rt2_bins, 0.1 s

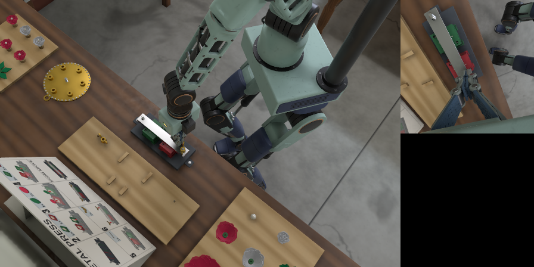R 368 132 831, 0 1 -100, -92 -40 0, 0. Base. Camera 517 616 1909, -18 -40 -90, -96 29 6

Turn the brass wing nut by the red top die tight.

0 120 135 127 128 128 129 255 128 128 128
